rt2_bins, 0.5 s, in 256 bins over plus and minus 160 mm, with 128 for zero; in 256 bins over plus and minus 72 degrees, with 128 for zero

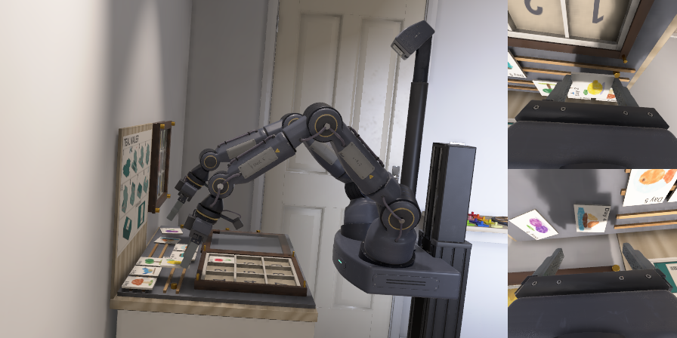R 729 -134 954, 50 1 -87, -1 100 0, 110. L 639 261 917, 36 1 -93, -3 100 -1, 76. Base. Camera 521 1636 1332, -3 -99 -11, -100 2 8

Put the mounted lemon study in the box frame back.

0 128 128 128 128 128 128 0 103 97 142 125 135 182 89 128 128 128
